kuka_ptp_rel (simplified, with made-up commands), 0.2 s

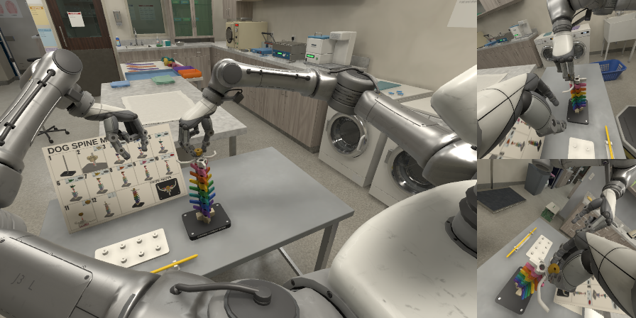R joints 98 31 -68 83 111 -64 -19, 640 122 1051, 0 -2 -100, 0 100 -2, 15, tips 16 36 133, 25 69 135, 7 66 134, -11 45 62. L joints 72 66 -38 83 120 -90 -14, 648 294 1086, -30 -17 -94, -50 87 0, 21, tips 14 -24 134, 17 -76 136, 7 -47 80, -11 -43 71. Torso joints 629. Base. Camera 21 287 1394, 77 -37 -51, -43 -90 0

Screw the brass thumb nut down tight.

R: PTP_REL {A1 4.15, A2 3.54, A3 -8.99, A4 10.27, A5 -15.57, A6 8.29, A7 34.02}
R: GRIP(0.5)
R: SET_thumb({thumb_x -0.6, thumb_y -3.3, thumb_z 2.6})
R: SET_index({index_x 0.7, index_y 2.9, index_z 0.4})
R: SET_middle({middle_x -0.1, middle_y 2.6, middle_z 1.4})
R: SET_ring({ring_x 0.0, ring_y 0.4, ring_z -1.0})
L: PTP_REL {A1 0.00, A2 -0.05, A3 -0.01, A4 -0.13, A5 -0.02, A6 -0.04, A7 -0.08}
